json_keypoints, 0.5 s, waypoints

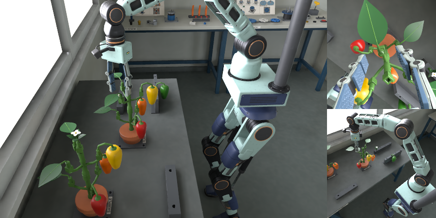R 588 211 301, 0 1 -100, 86 -50 0, 58. Base. Camera 473 1094 821, -5 -82 -58, -100 6 0
{"arm": {"points": [587.2, 209.7, 420.8, 553.8, 230.6, 300.9, 621.5, 191.3, 300.8]}, "base": [0.0, 0.0, 0.000]}

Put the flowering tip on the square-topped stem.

{"arm": {"points": [573.4, 135.0, 482.6, 539.4, 154.6, 362.6, 607.5, 115.9, 362.6]}, "base": [0.0, 0.2, 0.000]}
